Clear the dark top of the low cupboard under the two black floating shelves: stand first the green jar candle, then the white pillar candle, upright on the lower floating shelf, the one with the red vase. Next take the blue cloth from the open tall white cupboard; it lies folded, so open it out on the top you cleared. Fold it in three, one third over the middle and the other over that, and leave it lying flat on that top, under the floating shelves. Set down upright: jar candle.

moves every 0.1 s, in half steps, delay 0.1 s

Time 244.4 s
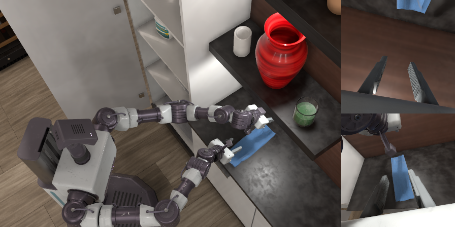C560 R538960469567554551562497421046e460915376 L583962502568561541452494588051e472945506

R498452499e499456504 L498450499e503448497
R498458499e499460504 L498458499e501454498
R498468499e499468504 L498468499e501460496
R498480499 L496482499
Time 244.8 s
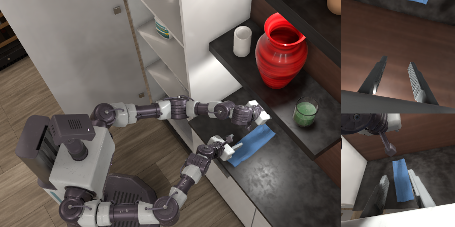C560 R538952469567554551562497421046e460906376 L583954502568561541453494588051e472936506

hold
hold
hold
L498494499
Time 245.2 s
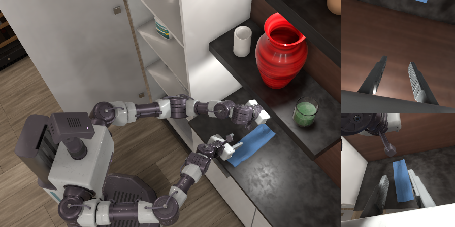C560 R538952469567554551562497421046e460906376 L583954502568561541453494588051e472936506

hold
R497498495500500500524 L497496497500500500519
R500498482500502500500 L494498491500500498500
R502498465502506500540 L490498484501500498537
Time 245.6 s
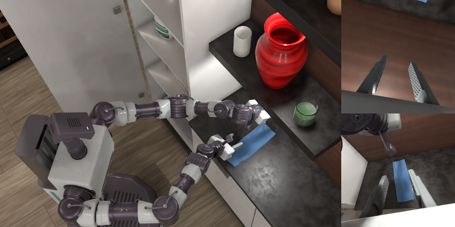C560 R538952468567554551562497421051e460906376 L583953502568561541452494588056e472936506

R506496439503510497535 L483498473501502496500
R504496425503514497537 L479498466503502495531
R506498414503516495500 L475500463503502495500
R504498417503516495500 L472500461503502495500
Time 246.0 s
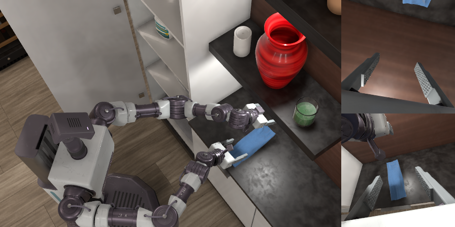C560 R539951456572552546555497417086e459907367 L580954497570559541453494588091e470938507

R504500417503516495500 L472502461503504495500
R505496420503514495500 L472500461503504495500
R503498421503514495500 L472500461503502495500
R504498423503514495500 L470500460503502495500
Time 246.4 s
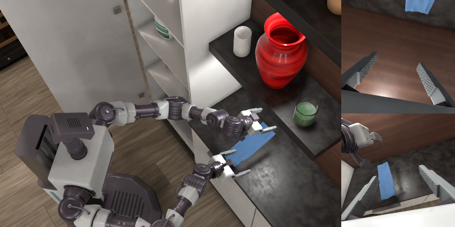C560 R541951438579548538545497411100e455909352 L574954489573555540455494589100e468942508

R501500426503514495500 L469500458503502495500
R499500426503512495500 L467500459503504495500
R497500429503512495500 L466500461
R497500429502512493500 L463500459501502496500
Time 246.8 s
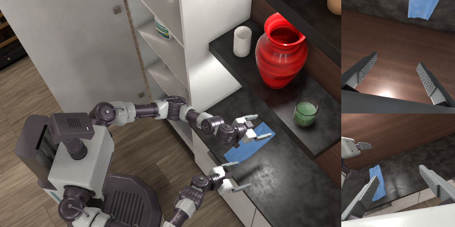C560 R541952423583545532537498407100e451911342 L568955481576552540457494590100e467943510

R498500431502512493500 L461500456501502496500
R498502431501512496500 L459500457503504495500
R496500431501512496500 L459500457
R494502434501512494500 L459502457501504498500
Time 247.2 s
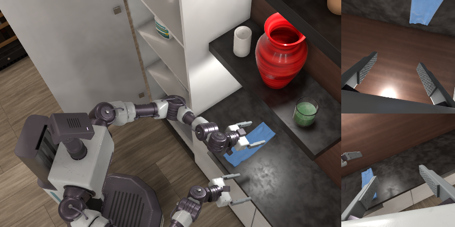C560 R540952409587541525529498404100e446913333 L560955472578549539459494591100e466944510

R494502434502512493500 L456502455501502498500
R494502434502512493500e475506465 L454502456501502498500
R493504436502512493500 L452500456501502496500e506490492
R492504440501510494500 L452500456501504496500
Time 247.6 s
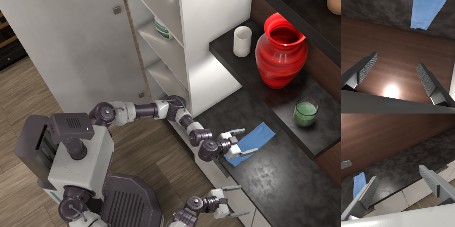C560 R539953398591538519521498402100e442914327 L552956464579548538460495591100e467944509

R491504447501510496500 L456500461
R493504452501508496500 L459502465502502500500
R493502465501506496500 L467502473502502500500
R494502477 L477500481
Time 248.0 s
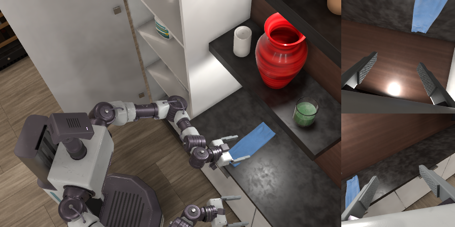C560 R538954386593534513515498401100e436916320 L543956456581545536462494592100e468943508

R495498489500502498500 L488498493
L495498497
hold
hold
hold
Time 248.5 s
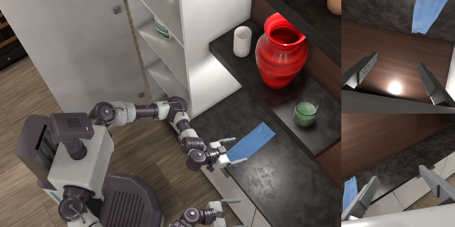C560 R537954385593534512514497401100e435916319 L541957455581545536462494592100e468943507

hold
hold
R499500502
hold
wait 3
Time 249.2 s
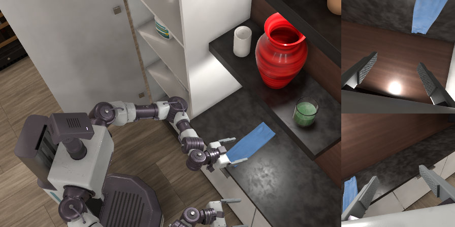C560 R537954385593534512514497401100e435917319 L541957455581545536462494592100e468943507

hold
hold
hold
hold
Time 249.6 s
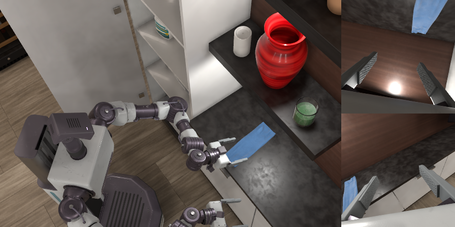C560 R537954385593534512514497401100e435917319 L541957455581545536462494592100e468943507

hold
hold
hold
hold
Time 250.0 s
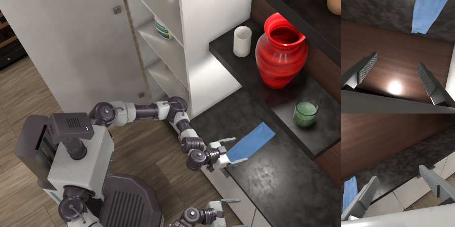C560 R537954385593534512514497401100e435917319 L541957455581545536462494592100e468943507

done
